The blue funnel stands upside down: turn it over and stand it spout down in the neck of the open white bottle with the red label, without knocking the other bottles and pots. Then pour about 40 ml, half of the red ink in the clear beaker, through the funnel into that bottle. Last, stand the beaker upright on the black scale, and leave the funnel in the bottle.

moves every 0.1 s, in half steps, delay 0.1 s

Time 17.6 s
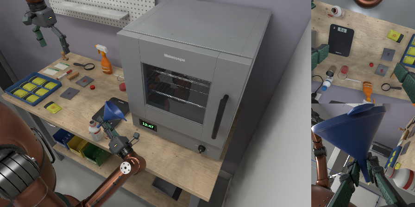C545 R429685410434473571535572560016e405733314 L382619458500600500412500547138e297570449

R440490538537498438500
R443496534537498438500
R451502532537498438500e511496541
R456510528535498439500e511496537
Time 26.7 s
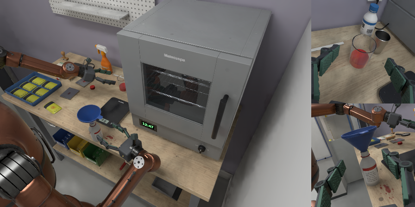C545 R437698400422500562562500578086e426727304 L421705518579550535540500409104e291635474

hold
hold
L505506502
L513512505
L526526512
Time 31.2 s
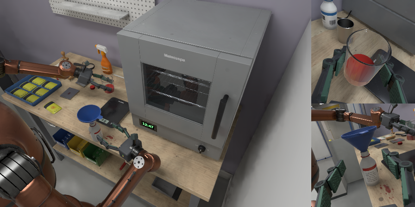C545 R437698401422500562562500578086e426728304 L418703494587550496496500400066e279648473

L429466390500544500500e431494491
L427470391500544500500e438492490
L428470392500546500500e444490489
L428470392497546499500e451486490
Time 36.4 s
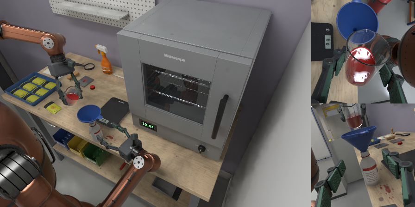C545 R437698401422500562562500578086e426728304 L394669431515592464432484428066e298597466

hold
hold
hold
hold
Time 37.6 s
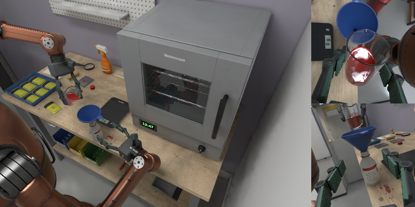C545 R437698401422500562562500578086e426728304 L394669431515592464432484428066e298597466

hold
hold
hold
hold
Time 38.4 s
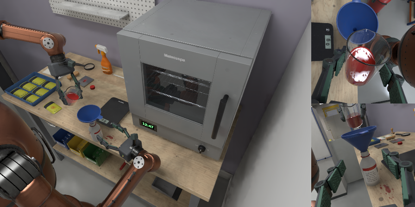C545 R437698401422500562562500578086e426728304 L394669431515592464432484428066e298597466

hold
hold
hold
hold
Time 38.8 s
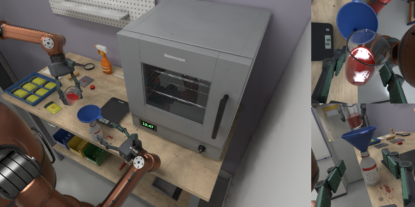C545 R437698401422500562562500578086e426728304 L394669431515592464432484428066e298597466

hold
hold
hold
hold
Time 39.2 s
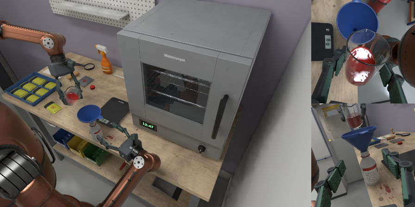C545 R437698401422500562562500578086e426728304 L394669431515592464432484428066e298597466

hold
hold
hold
hold
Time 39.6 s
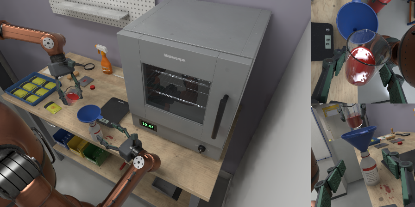C545 R437698401422500562562500578086e426728304 L394669431515592464432484428066e298597466

hold
hold
hold
hold
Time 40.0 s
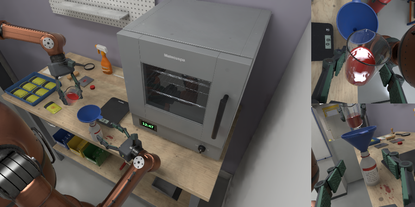C545 R437698401422500562562500578086e426728304 L394669431515592464432484428066e298597466

hold
hold
hold
hold
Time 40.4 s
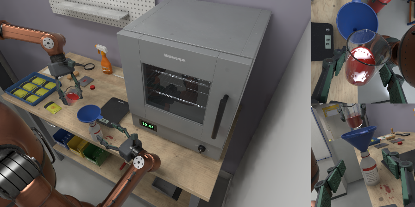C545 R437698401422500562562500578086e426728304 L394669431515592464432484428066e298597466

hold
hold
hold
hold
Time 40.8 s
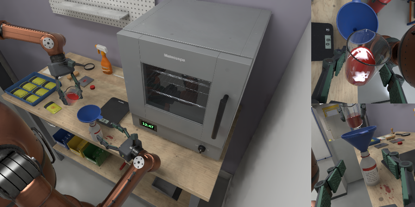C545 R437698401422500562562500578086e426728304 L394669431515592464432484428066e298597466

hold
hold
hold
hold
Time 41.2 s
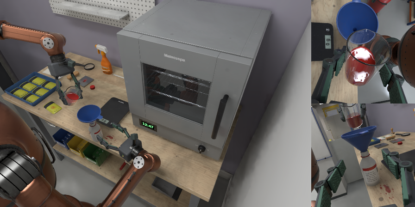C545 R437698401422500562562500578086e426728304 L394669431515592464432484428066e298597466

hold
hold
hold
hold
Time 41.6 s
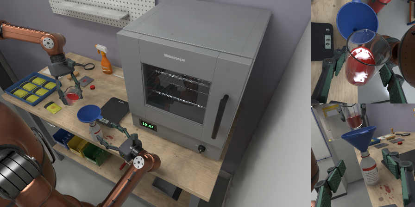C545 R437698401422500562562500578086e426728304 L394669431515592464432484428066e298597466

L508494494508500512500e539472484
L517492490517500525500
L525492483524500537500
R503500496 L528496480527500542500
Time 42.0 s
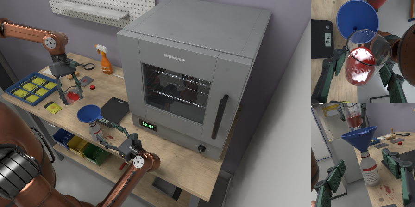C545 R437697401422500562562500578086e426727304 L396668430506595470434481427066e307592462

L522502485527500542500
L514508491527500542500
L507512497529500542500
L505514496528500540500
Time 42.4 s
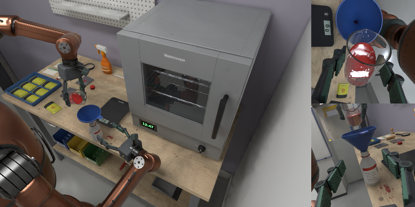C545 R437698400422500562562500578086e426727304 L399669428482597484439477424066e327587453

L506504495528500540500e599490430
L505494496524500537500e592492429
L505482496524500535500
L505480496522500532500
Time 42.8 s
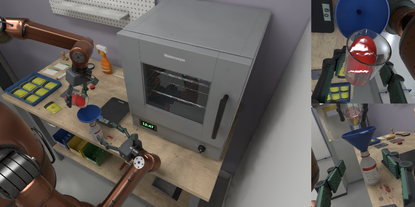C545 R437698400422500562562500578086e426728304 L400669427459591499445475420066e342585441

L506484495517500525500
L505488496513500518500
L503492496508500512500
L499494498506500508500
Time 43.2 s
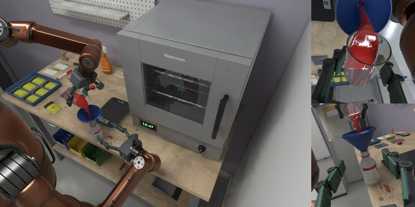C545 R438698400422500562562500578086e426728304 L401667427450587505448475418066e350586434

hold
hold
hold
hold
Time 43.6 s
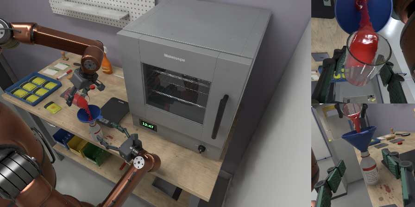C545 R438698400422500562562500578086e426728304 L401667427449586507448475418066e352587433

hold
hold
L498502501496500495500
L496506502492500488500
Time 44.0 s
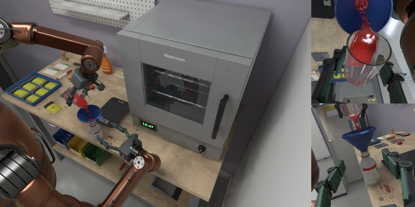C545 R438698400422500562562500578086e426728304 L401667427449586507448475418066e351587433

L494512505485500478500
L492516506480500467500
L492516506475500461500
L491510504474500459500
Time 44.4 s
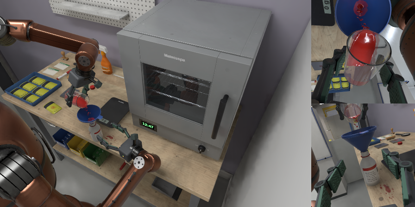C545 R438698400422500562562500578086e426728304 L400669427462593498444476421066e342586442

L493498503473500458500e398500569
L493490503474500459500e395502564
L493484503475500461500
L491486504476500465500
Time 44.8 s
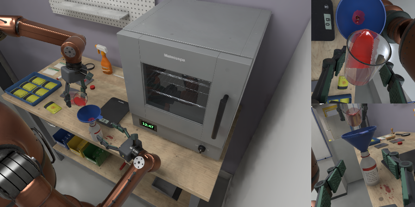C545 R438697400422500562562500578086e426728304 L399669428484598485439478424066e325586453

L487490506477498467500
L486494509481500469500
L488498508485500478500
L493498503492500488500
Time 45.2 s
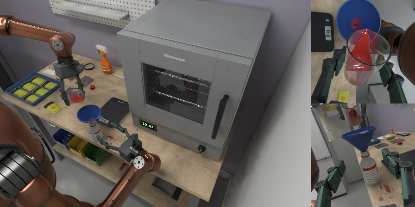C545 R437698400422500562562500578086e426727304 L397668429502596474435481426066e311590460

hold
hold
hold
hold
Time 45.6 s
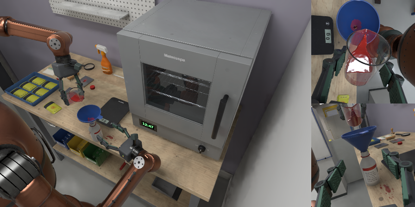C545 R438698400422500562562500578086e426727304 L397668429503596472435481427066e310591461

hold
hold
hold
hold
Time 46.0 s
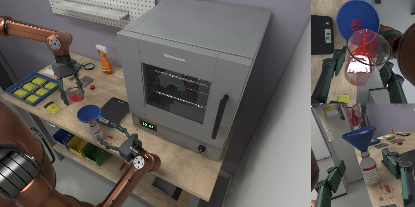C545 R438698400422500562562500578086e426727304 L397668429503596472435481426066e310591461

L498498501
hold
hold
hold
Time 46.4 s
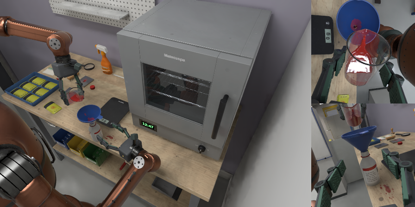C545 R437698400422500562562500578086e426727304 L397668429503596472435481427066e310590461

hold
hold
hold
L498500501498500496500
